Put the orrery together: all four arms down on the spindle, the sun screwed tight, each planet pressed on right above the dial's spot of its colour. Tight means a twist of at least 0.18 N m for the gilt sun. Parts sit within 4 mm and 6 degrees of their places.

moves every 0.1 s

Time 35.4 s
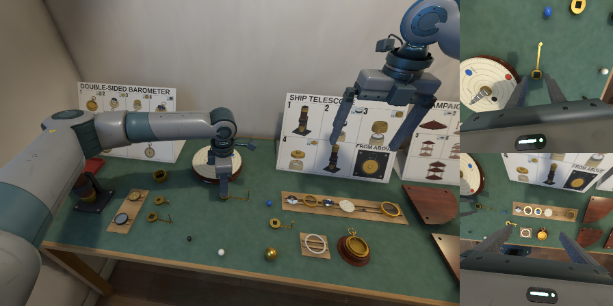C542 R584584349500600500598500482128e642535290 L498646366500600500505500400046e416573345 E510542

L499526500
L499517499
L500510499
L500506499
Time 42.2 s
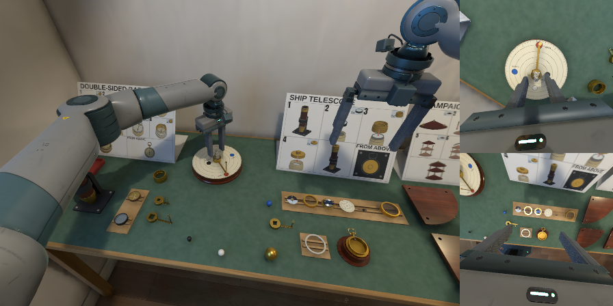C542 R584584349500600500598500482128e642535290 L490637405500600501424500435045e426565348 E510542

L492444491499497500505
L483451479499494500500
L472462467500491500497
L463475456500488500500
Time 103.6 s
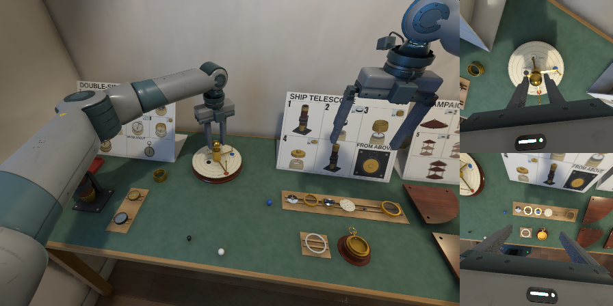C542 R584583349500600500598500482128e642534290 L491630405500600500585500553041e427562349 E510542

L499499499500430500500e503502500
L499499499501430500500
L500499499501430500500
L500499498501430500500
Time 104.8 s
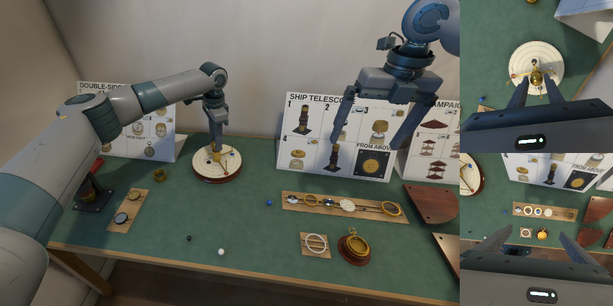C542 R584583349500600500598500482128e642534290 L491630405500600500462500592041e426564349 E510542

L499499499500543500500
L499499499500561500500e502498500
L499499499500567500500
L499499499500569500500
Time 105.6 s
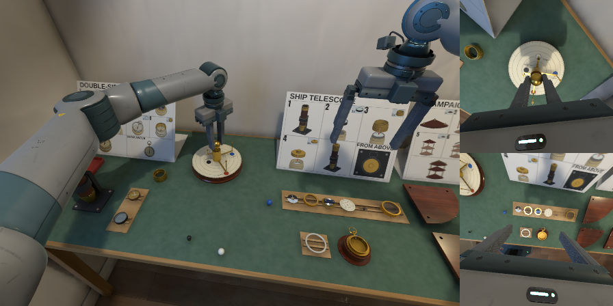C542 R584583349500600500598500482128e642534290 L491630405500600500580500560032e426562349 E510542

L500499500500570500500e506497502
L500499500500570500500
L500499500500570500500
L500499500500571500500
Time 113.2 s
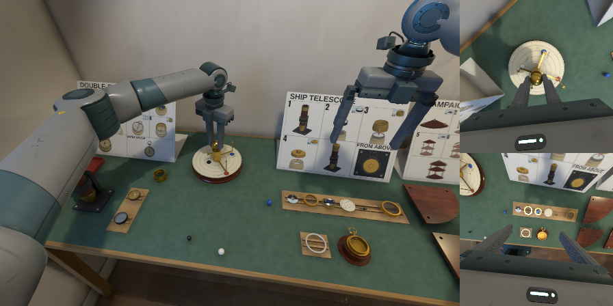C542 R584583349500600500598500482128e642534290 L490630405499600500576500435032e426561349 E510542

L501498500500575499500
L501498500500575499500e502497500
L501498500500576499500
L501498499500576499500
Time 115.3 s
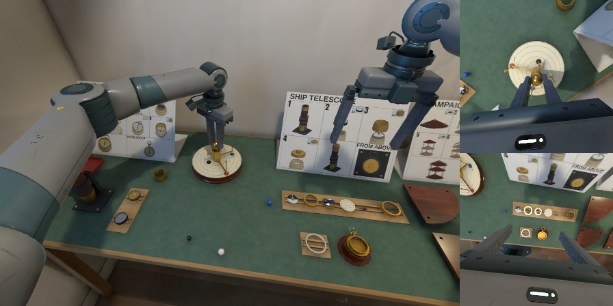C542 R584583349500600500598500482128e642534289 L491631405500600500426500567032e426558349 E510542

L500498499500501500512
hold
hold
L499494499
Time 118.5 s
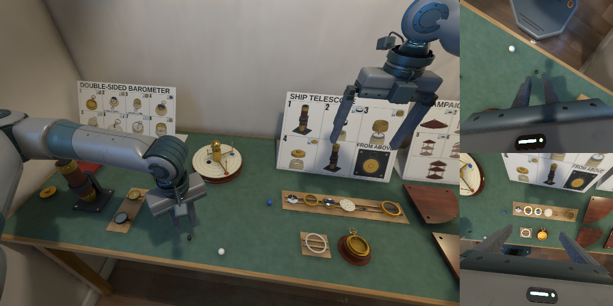C542 R584583349500600500598500482128e642534290 L472638326500600500413500451028e388565335 E510542

L500516498
L500528497
L500535497
L500534498
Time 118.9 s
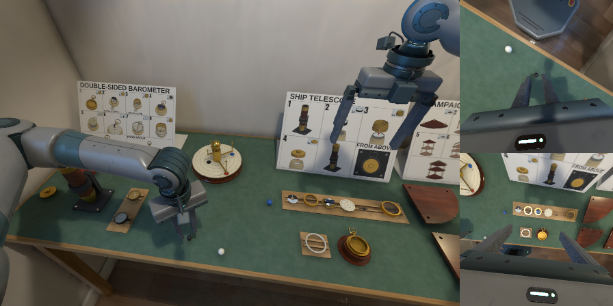C542 R584583349500600500598500482128e642534290 L472647326500600500413500451028e388570334 E510542

L500528499
L500518499
L500511499
L500507499
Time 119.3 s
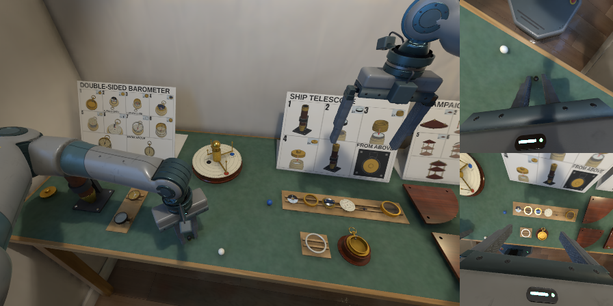C542 R584583349500600500598500482128e642534290 L472653325500600500413500451028e389574333 E510542

L500505499
hold
hold
hold
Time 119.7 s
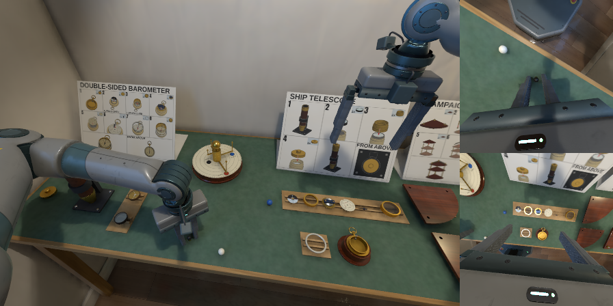C542 R584583349500600500598500482128e642534290 L472654325500600500413500451028e389575333 E510542

L500499499500500500472
hold
hold
hold
L500498499
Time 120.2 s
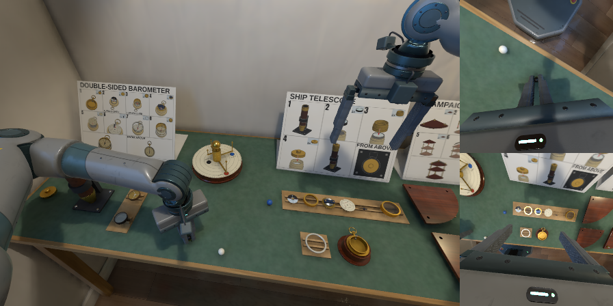C542 R584583349500600500598500482128e642534290 L472654325500600500413500451012e389575333 E510542

L500490499
L500480499
L500466500
L500457499e500473505
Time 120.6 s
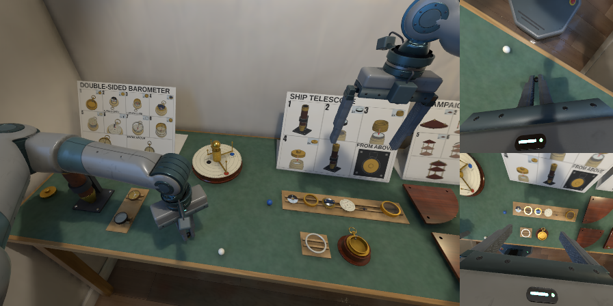C542 R584583349500600500598500482128e642534290 L472649325500600500413500451011e388572333 E510542

L500459499e500472505
L500468499
L500481499
hold
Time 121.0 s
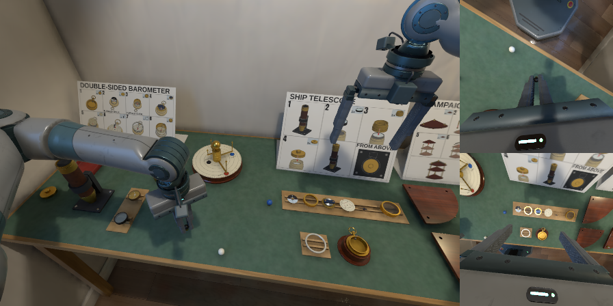C542 R584583349500600500598500482128e642534290 L472638326500600500413500451011e388565335 E510542

hold
hold
hold
L500493507500496500500
L502487517500491500500
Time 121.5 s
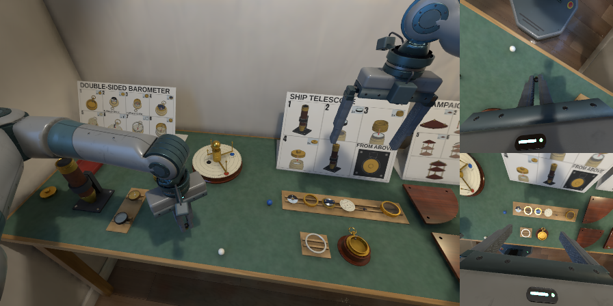C542 R584583349500600500598500482128e642534290 L472638326500600500413500450011e388564335 E510542

L503476531500483500500
L505469543500477500500
L506464551500473500500
L506463555501471500500
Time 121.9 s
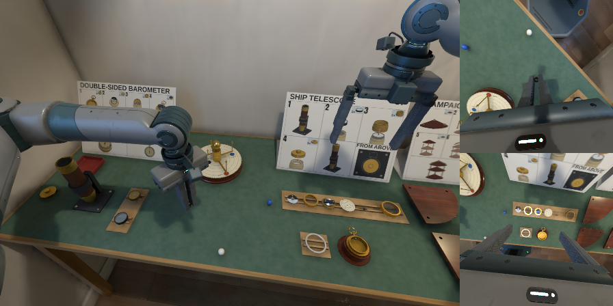C542 R584583349500600500598500482128e642534290 L474628340500600499429499430011e389559336 E510542

L507464557501469500500
L507467558501468500500
L507470560501467500500e520482510
L507475562501466500500
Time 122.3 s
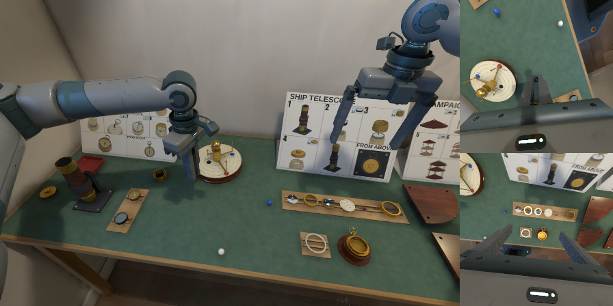C542 R584583349500600500598500482128e642534290 L477617359500600499458499409011e393553338 E510542

L508482564501466500500
L508490566501465500500
L508497566501465500500
L508503566501465500500
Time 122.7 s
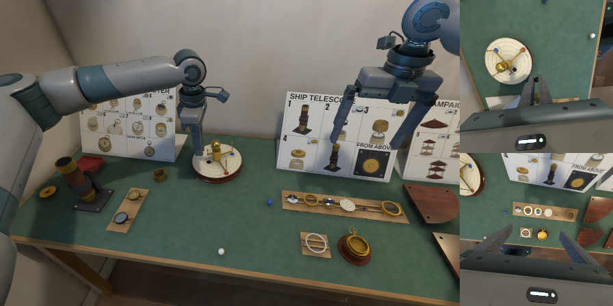C542 R584583349500600500598500482128e642534290 L479614380500600499496499400011e402551342 E510542

L508509562502467500500e538504515
L507514557502469501500e537506513
L505518545502476501500e532507511
L503521532502483501500
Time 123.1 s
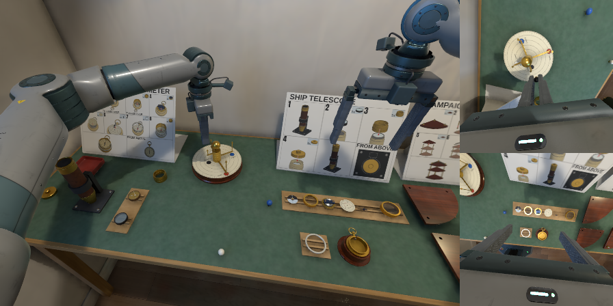C542 R584583349500600500598500482128e642534290 L482618396500600499525499403011e413552346 E510542

L502521518501490500500
L501519508
L500516502
L500514500
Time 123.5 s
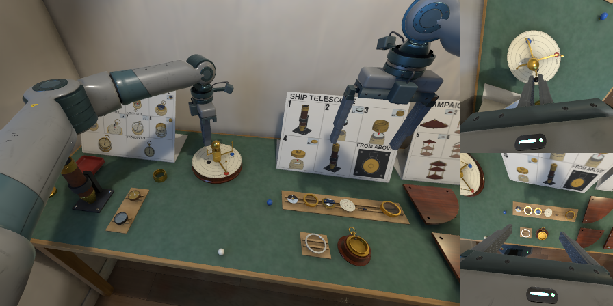C542 R584583349500600500598500482128e642534289 L482624401500600500534500406012e416555347 E510542

L500510499
hold
hold
hold
hold
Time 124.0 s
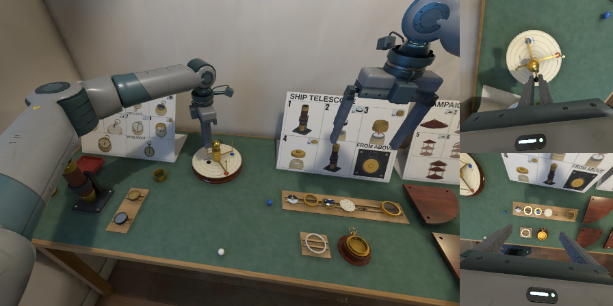C542 R584583349500600500598500482128e642534290 L483627401500600500534500406012e416557347 E510542

L499505498
L499511498
L499514498
L499514499
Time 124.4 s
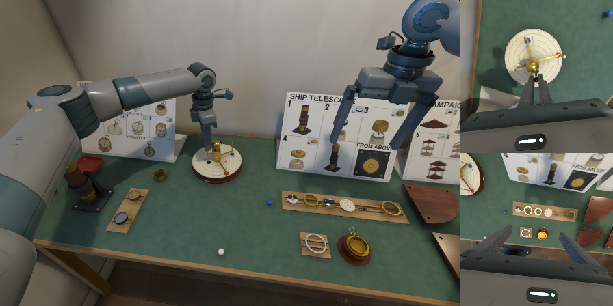C542 R584583349500600500598500482128e642534290 L482630401500600500534500406012e416558347 E510542

hold
L500507499
hold
L500504499
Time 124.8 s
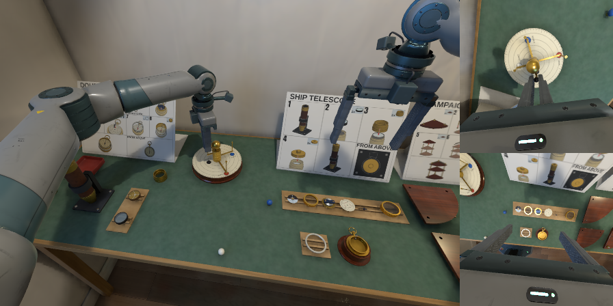C542 R584583349500600500598500482128e642534290 L482631402500600500534500406012e417559347 E510542

hold
hold
L500502499
L500501499
hold
L500500499
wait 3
L500501498
L500502498500500500515
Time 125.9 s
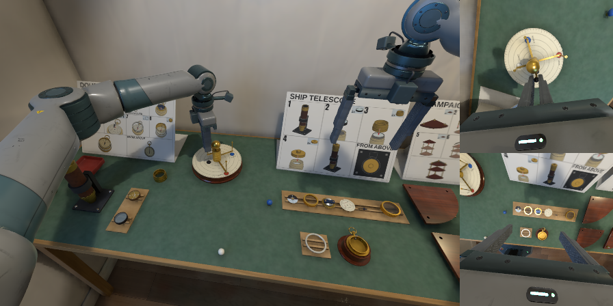C542 R584583349500600500598500482128e642534290 L482631401500600500534500406012e416559347 E510542

L500503498500500500512
L500502499
hold
L500496499
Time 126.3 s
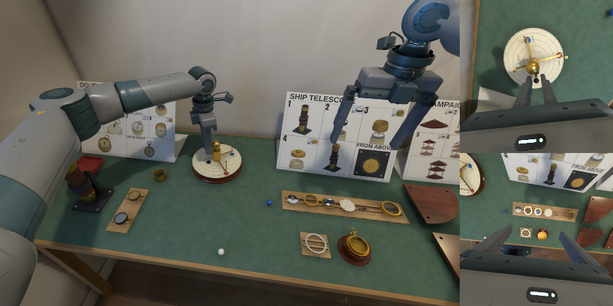C542 R584583349500600500598500482128e642534290 L482632401500600500534500406024e416560347 E510542

L500488499
L500477498
Re498500502 L500463496e500480501
L501454490500500500508
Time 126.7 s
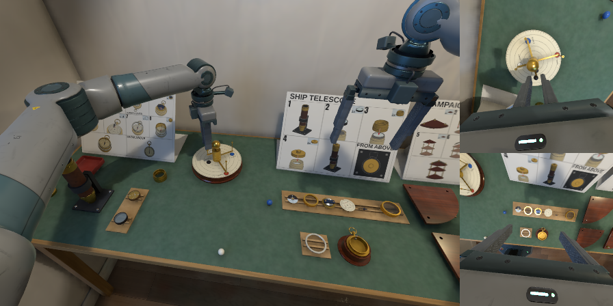C542 R584583349500600500598500482128e642534289 L482625401500600500534500406027e416557347 E510542

L503455475
L506463459
L509476444
L510486436e482494494
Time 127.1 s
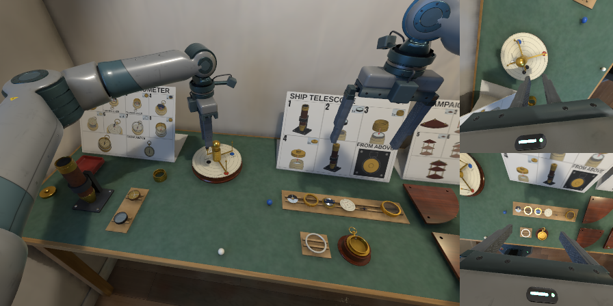C542 R584582349500600500598500482128e642534289 L485613388500600501534501406032e412550346 E510542

L511492432e483496494
L511495430e486498495
L511499428e492501497
L512501427e495500498
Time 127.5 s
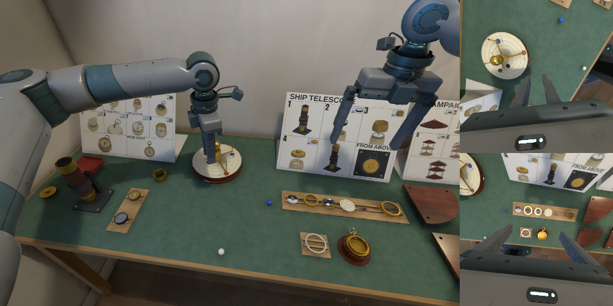C542 R584583349500600500598500482128e642534290 L488612366500600501534501406032e406549344 E510542

L512504427
L512506428
L511507429
L511509430
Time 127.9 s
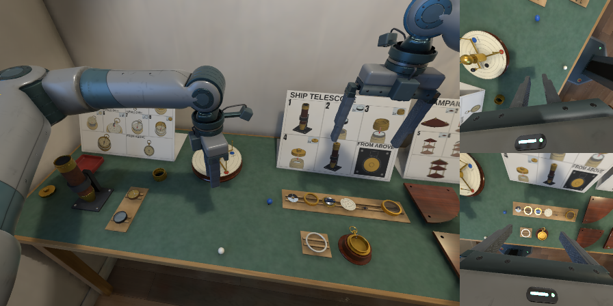C542 R584581349500600500598500482128e642533290 L492613344500600501534501406032e407548344 E510542

L511513431
L512518433
L510526439
L508534446
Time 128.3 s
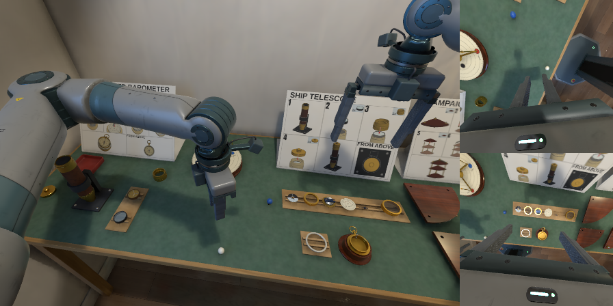C542 R584581349500600500598500482128e642533290 L495619324499600501534501406032e413551346 E510542

L506542460
L504546473
L502542485
L500533492
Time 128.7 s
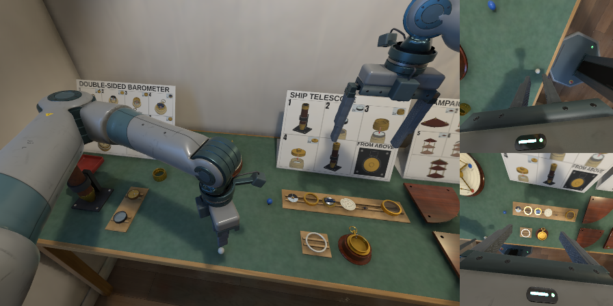C542 R584581349500600500598500482128e642533290 L496633315499600500534500406032e418561348 E510542

L500519497
L499509498
hold
hold
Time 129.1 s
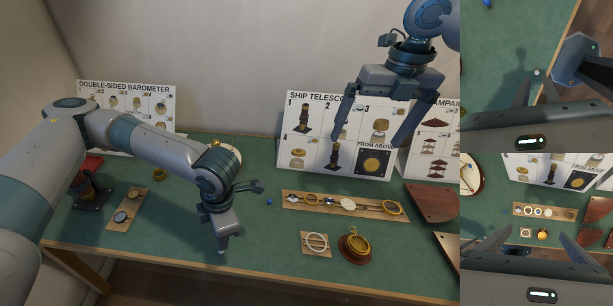C542 R584581349500600500598500482128e642533290 L496637315500600500534500406032e418565347 E510542

hold
L500507499
L500516498
L500528498
L499535497
